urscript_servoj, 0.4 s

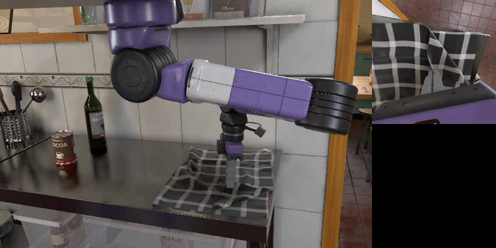R joints 49 82 -111 140 -108 82 -63, 580 82 916, -7 2 -100, -39 -92 1, 2. Torso joints 480. Camera 56 -740 1416, 41 86 -30, 90 -44 -5
servoj([0.8490, 1.4235, -1.9332, 2.4403, -1.8790, 1.4361, -1.1036])
rq_move(250)
set_torso([0.480])

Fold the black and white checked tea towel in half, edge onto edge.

servoj([0.9284, 1.5096, -1.8859, 2.4516, -1.7363, 1.4437, -1.4065])
rq_move(245)
